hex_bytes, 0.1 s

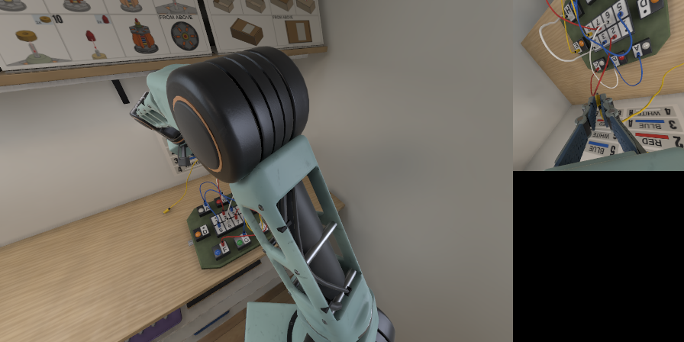R -164 406 510, 29 86 43, -87 42 -26, 11. Head 2 42. Camera 683, 0 67 74, 100 0 0

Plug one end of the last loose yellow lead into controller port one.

87483A7AA820835938FF5800800
